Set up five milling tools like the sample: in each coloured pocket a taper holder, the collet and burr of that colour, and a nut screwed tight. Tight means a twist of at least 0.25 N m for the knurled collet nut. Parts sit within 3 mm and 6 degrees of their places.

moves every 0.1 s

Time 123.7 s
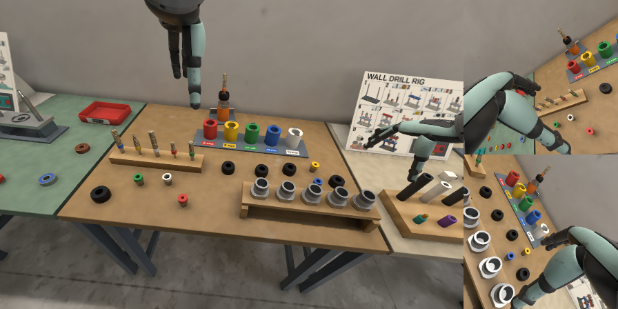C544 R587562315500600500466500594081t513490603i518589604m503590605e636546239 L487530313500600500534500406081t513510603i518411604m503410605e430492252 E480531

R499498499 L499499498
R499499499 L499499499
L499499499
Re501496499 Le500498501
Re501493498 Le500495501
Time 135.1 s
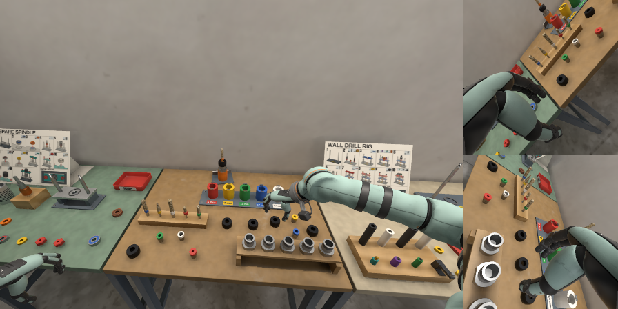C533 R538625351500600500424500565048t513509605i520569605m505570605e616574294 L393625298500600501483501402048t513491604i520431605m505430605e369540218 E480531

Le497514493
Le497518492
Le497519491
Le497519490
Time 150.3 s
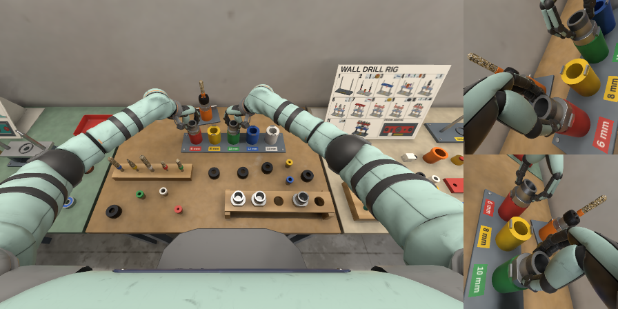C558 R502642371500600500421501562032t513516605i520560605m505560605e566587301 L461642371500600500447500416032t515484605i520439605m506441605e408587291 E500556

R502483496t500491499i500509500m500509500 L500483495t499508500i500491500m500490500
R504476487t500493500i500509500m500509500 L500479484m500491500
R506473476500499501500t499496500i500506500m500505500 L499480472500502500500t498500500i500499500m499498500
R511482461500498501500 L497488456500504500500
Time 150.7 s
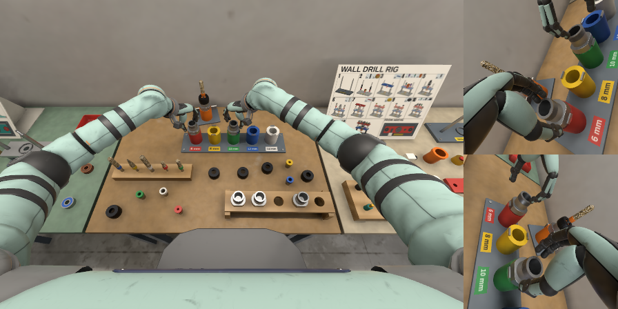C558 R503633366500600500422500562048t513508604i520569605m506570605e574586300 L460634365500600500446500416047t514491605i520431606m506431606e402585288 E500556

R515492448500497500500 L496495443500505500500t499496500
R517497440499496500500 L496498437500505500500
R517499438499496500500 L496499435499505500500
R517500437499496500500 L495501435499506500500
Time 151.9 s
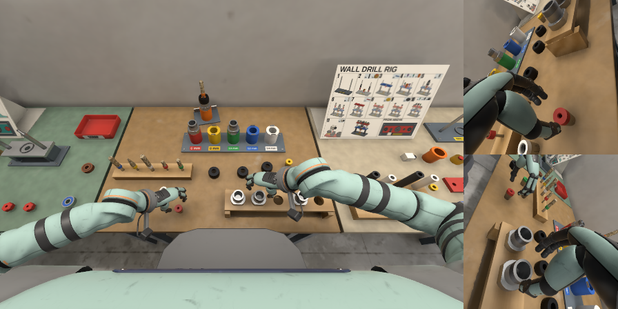C558 R523635299500600501414500550049t513508605i520570605m506570605e613595266 L454652294500600501430501429040t513487605i520435606m505434605e377590241 E500556

L500502497
hold
hold
R500499499
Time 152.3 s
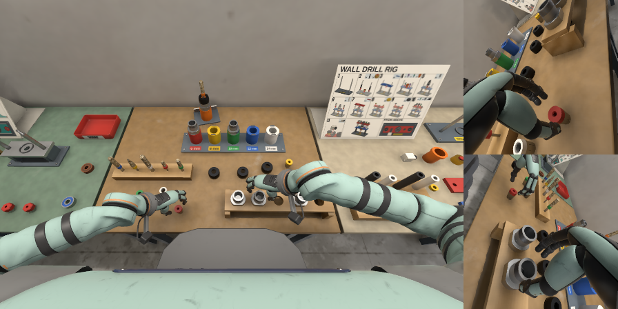C558 R523636298500600500413500550049t513508605i520570605m506570605e613595265 L454653293500600500430500429040t513487605i520435606m505434605e377590239 E500556

hold
L501498499
hold
hold
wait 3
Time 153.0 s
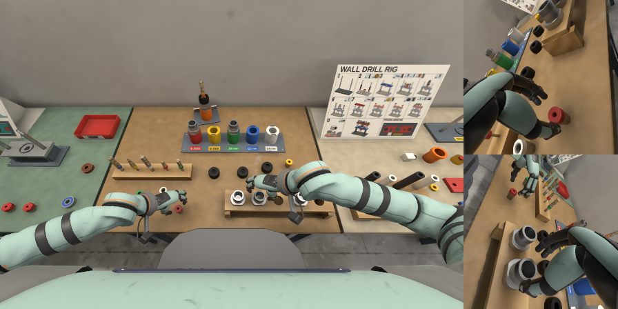C558 R523636298500600500413500550049t513508605i520570605m506570605e613595265 L455653293500600500430500429040t513487605i520435606m505434605e378590240 E500556

hold
R501509499 L501505499
R501518499t500503500i500498500m500498500 L501512500t500498500i500502500m500503500
R500517499t500506500 L501512500t500496499i499503499m500502499
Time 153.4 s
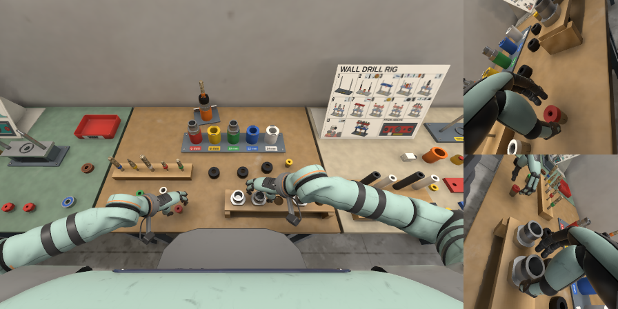C558 R523641298500600500413500550047t513510605i520569605m506569605e612597263 L455657293500600500430500429038t513486605i520436606m505436605e378592239 E500556

R500513499t500503500m500498500 L500508499t500498500i500503500m500502500
R501507499t500505500i500495500m500495500 L500504499t500495500i500505500m500505500
Rt500504500i500495500m500495500
Rt500504500i500495500m500495500 Lt500496500i500505500m500505500
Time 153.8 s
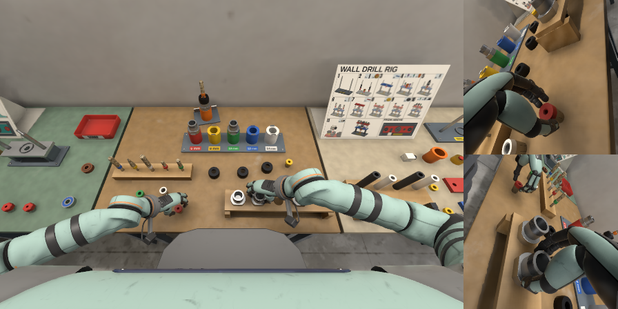C558 R523644298500600500413500550038t513514605i520565606m506565605e612598261 L455659293500600500430500429030t513482604i520440605m505440605e379593239 E500556

Rt500504500i500494500m500495500 L500498499t500496500i500505500m500505500
Rt500504500i500494500m500495500 Lt499496500i500505500m500505500
Rt500504500i500494500m500495500 Lt499496500i500505500m500505500
Rt500501500i500498500m500499500 Lt500496500i500506500m500505500
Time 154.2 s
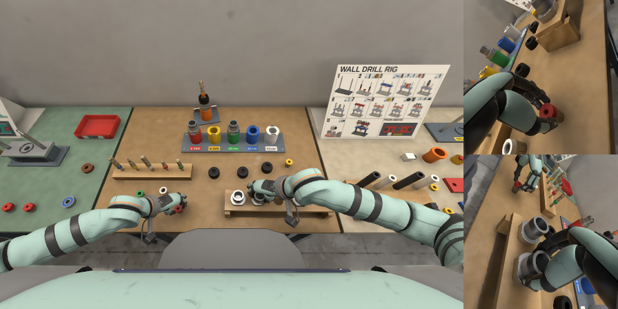C558 R523644298500600500413500550031t513517605i520560606m506560606e612598261 L455659293500600500430500429021t513479605i520445606m505445606e379593239 E500556

Rt501513497i499493498m500494498 Lt500497499i499502499m500502499
Rt502525492i498488496m499489495 Lt501490497i499504498m500504498
Rt503532488i498484495m499485494 Lt502484495i499506498m500506497
Lt502483495i499507498m500507497
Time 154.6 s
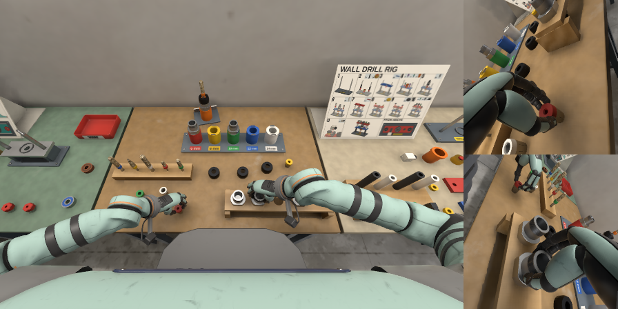C558 R523644298500600500413500550027t513519604i520558605m505559605e612598261 L455659293500600500430500429018t513477604i520446605m505445605e379593239 E500556

R500497500t502528490 L500497500i499508498m500508497
R500489500t501522493i498488497m500489496 L501490502
R500479500t501523493i498487497m500488496e501496505 L501481506t501485496
R500463502t502527491i498485496m500486495 L502466519
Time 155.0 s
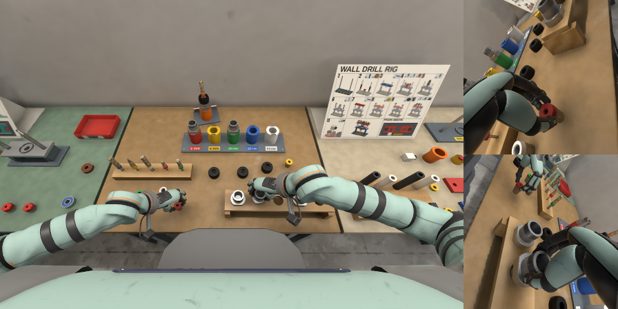C558 R523640298500600500413500550027t513519604i520559605m505559605e612597262 L455655294500600500430500429018t513477604i521447605m505446605e378591240 E500556

R500449505t502530489i498484495m500485494 L503452532500499500500
R500451518t503531488i497483495m499484494 L504447545500498500500
R500463533 L505450555
R500478547 L506461561500498500500
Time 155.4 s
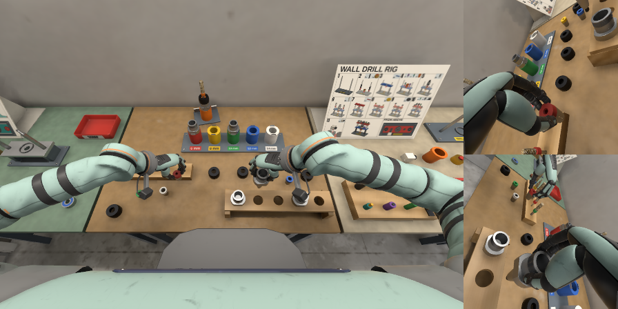C558 R523621309500600500413500550027t512519604i519558606m504559605e613588275 L457632317500600500431500427018t513477604i521447605m505446605e378583259 E500556

R500490557 L506475562500498500500
R500495561 L506487560500498500500
R501495562e480496524 L505494559501498500500
R501496562e476497524 L505497559501498500500
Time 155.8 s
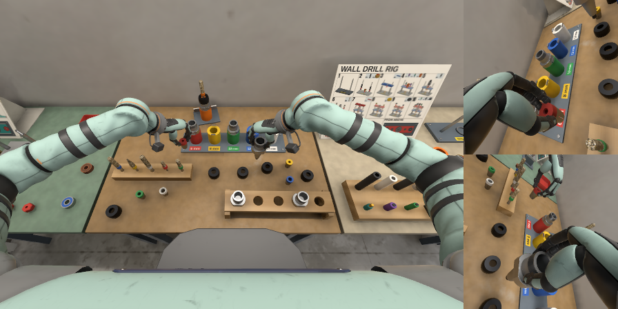C558 R523620336500600499413501550027t512519604i519558606m504559605e606583285 L459627344500600499433499425018t513477604i521447605m505446605e387580277 E500556

R500497562 L505498559501498500500
R500496562 L505499554502498500500
R500497559502500500500 L504500547502498500500
R500504548 L502499533
